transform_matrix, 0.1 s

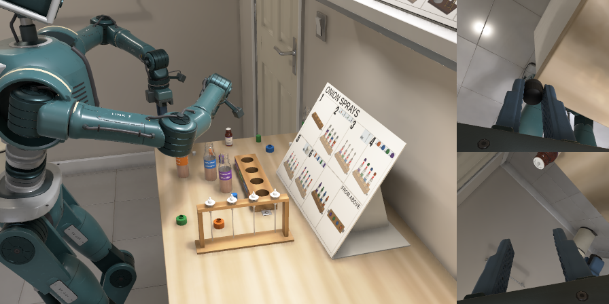R 490 193 999, 1 82 -58, -55 -48 -68, 46. L 335 274 933, 0 0 -100, 27 -96 0, 21. Base. Camera 301 -1313 1575, 14 89 -44, 98 -17 -4
right matrix: 0.836 -0.549 0.010 0.490 -0.325 -0.479 0.815 0.193 -0.442 -0.685 -0.579 0.999; gripper: 0.046
left matrix: 0.964 0.266 0.000 0.335 0.266 -0.964 0.002 0.274 0.000 -0.002 -1.000 0.933; gripper: 0.021
base: 0.000 0.000 0.000

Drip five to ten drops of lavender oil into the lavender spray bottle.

right matrix: 0.984 -0.171 0.047 0.489 -0.138 -0.575 0.807 0.192 -0.111 -0.800 -0.589 0.993
left matrix: 0.964 0.265 0.001 0.335 0.265 -0.964 0.001 0.274 0.001 -0.001 -1.000 0.933; gripper: 0.000
